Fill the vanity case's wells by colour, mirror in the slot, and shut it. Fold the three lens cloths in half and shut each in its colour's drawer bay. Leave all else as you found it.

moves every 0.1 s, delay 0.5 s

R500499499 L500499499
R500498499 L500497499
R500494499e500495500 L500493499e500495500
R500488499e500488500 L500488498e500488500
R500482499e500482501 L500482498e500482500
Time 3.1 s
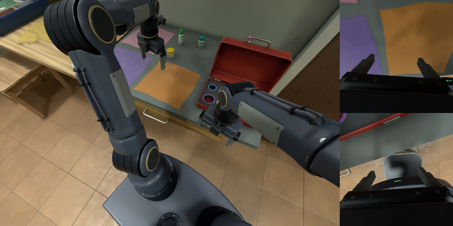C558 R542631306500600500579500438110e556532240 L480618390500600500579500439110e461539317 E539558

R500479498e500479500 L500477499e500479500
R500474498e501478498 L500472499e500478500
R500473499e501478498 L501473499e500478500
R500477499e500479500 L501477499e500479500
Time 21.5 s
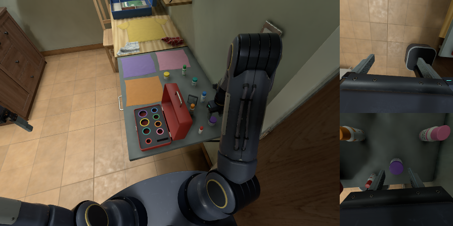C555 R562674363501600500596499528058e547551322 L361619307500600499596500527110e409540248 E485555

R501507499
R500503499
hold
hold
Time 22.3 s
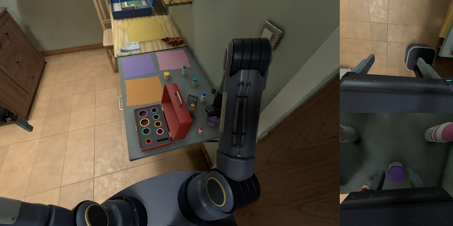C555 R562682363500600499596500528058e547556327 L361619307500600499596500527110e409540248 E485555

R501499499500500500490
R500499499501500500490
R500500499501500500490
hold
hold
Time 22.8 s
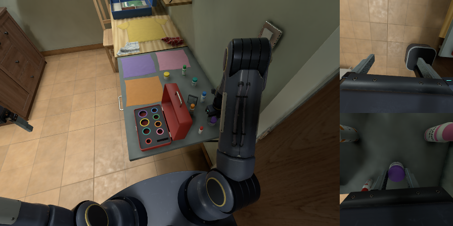C555 R562682363500600499596500528041e547556327 L361619307500600499596500527110e409540248 E485555

hold
hold
hold
hold
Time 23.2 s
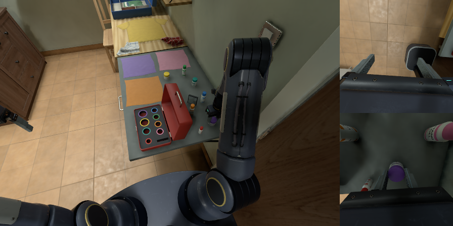C555 R562682362500600500596500528040e547556327 L361619307500600499596500527110e409540248 E485555

R501489501
R501477501
R500464501
R498458500
R495454499
R491454497
R485456495
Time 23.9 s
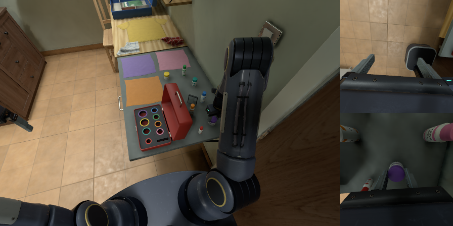C555 R562679363500600500596500528040e547555326 L361619307500600499596500527110e409540248 E485555

R479457494
R476460493
R475460493e496487471
R476460492
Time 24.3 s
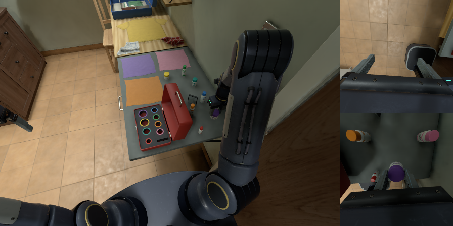C555 R561663363500600500596500528040e546546316 L361619307500600499596500527110e409540248 E485555

R476459491
R474463492
R471469495
R467476497
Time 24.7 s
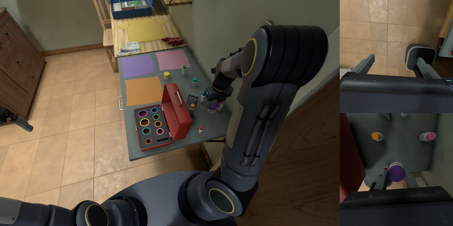C555 R552645361500600500596500528040e546538302 L361619307500600499596500527110e409540248 E485555

R464481497
R459487497
R457492497
R455496499500500501500e474502503
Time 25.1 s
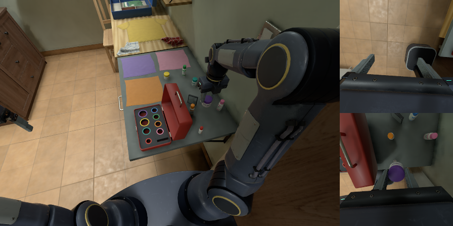C555 R541629358500600500596500528040e547533290 L361619307500600499596500527110e409540248 E485555

R454499500
R453500500
R453500499
R454500498
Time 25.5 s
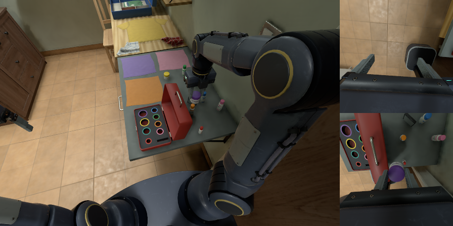C555 R524622357500600500596500528040e542532287 L361619307500600499596500527110e409540248 E485555

R454501499
R457504501
R461508504
R464513508e469515512
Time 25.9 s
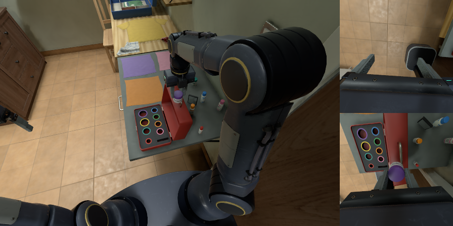C555 R504622357500600500596500527040e530534289 L361619307500600499596500527110e409540248 E485555

R466519512
R471525515
R473531517
R475532519
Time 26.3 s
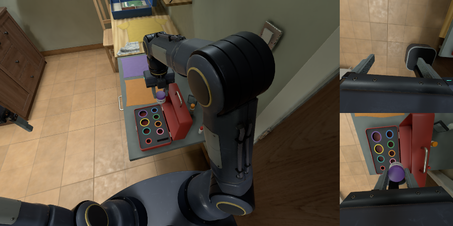C555 R488623357500600500596500528040e522536291 L361619307500600499596500527110e409540248 E485555

R476532519
R477533519
R479535517
R484536513
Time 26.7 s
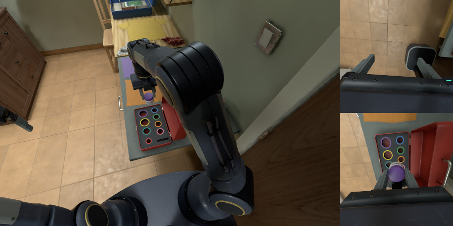C555 R474632362500600500596500528040e510544296 L362619307500600499596500527110e409540248 E485555

R488538509
R495537505
R500536502e489520509
R502528500
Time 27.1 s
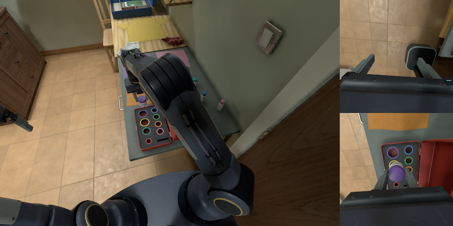C555 R463648371500600500596500528040e498558308 L362619307500600499596500527110e409540248 E485555

R502518499
R502509499
hold
hold
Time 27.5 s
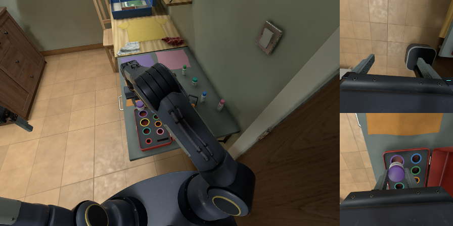C555 R459662373500600500596500527040e494566312 L362619307500600499596500527110e409540248 E485555

hold
R502500499
R502503500
R502505500
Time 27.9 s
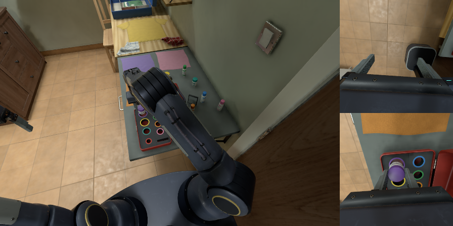C555 R459669373500600500596500528040e491570314 L362619307500600499596500527110e409540248 E485555

R502505500
R502505500
R502505500
R502504500
R501504499
R501505499
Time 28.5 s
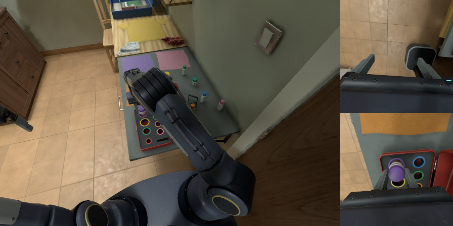C555 R460671373499600500596500528040e491571315 L362619307500600499596500527110e409540248 E485555

R501506499
R501505500
R501505500
R502506499
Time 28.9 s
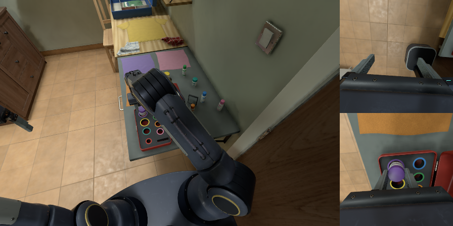C555 R460673374500600500596500528040e491572315 L362619307500600499596500527110e409540248 E485555

R502506499
R502506499
R501505500
R501505500
